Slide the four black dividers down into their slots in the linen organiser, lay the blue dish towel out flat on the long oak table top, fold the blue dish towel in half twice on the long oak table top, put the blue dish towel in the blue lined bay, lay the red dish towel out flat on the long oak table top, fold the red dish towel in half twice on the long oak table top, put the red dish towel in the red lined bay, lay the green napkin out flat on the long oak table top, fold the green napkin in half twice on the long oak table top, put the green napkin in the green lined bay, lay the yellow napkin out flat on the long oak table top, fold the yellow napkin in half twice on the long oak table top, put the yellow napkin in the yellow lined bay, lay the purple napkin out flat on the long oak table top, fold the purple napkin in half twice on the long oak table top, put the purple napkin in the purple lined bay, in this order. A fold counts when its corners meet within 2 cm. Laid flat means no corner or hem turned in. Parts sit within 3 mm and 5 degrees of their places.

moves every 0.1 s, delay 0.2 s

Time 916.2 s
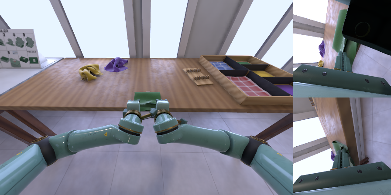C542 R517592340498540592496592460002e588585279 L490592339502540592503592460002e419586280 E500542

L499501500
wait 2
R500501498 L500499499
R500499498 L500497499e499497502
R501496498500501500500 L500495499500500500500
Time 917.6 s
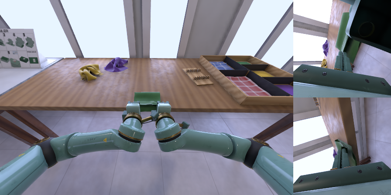C542 R517590336496533594497594466002e589587278 L490589335499533594503594467002e420588279 E500542

R500499492505499500500 L500500490505498500500
R500499494504499500500 L500499492504498500500
R499499496 L500499495
L501500498501499500500
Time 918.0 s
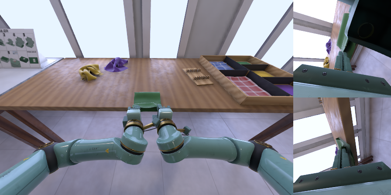C542 R517589332494526596498596474002e592587276 L490589331497526596504596474002e421592276 E500542

L500500499501500500500
hold
hold
R501500499502500500500 L500500499501500500500
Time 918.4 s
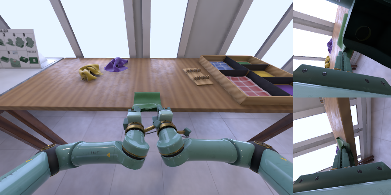C542 R517589331493524597498597475002e592588275 L490589329495524597504597476002e422593275 E500542

R501500498503500500500 L500500499503500500500
R500501498504501500500 L500501498504501500500
R500502497506502500500 L500502498506501500500
R500502497507502500500 L500502497507501501500
